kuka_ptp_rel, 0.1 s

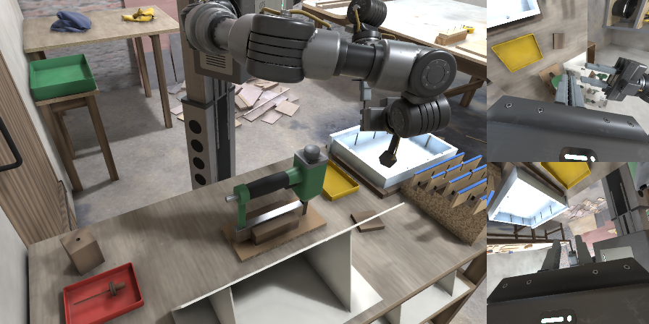R joints 103 39 -110 75 -70 67 14, 524 -231 278, -41 71 -58, -87 -50 0, 28. L joints 123 -5 -111 104 -37 -2 -126, 483 -157 306, 29 -50 -81, 41 -70 58, 3. Torso joints 755. Base. Camera 597 -971 687, -39 68 -61, 87 50 1

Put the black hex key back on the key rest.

R: PTP_REL {A1 -0.29, A2 -0.20, A3 -0.06, A4 -0.27, A5 0.18, A6 -0.07, A7 -0.09}
L: PTP_REL {A1 -1.08, A2 -0.19, A3 -0.63, A4 -0.05, A5 0.35, A6 -1.04, A7 -0.50}
L: GRIP(0.0)
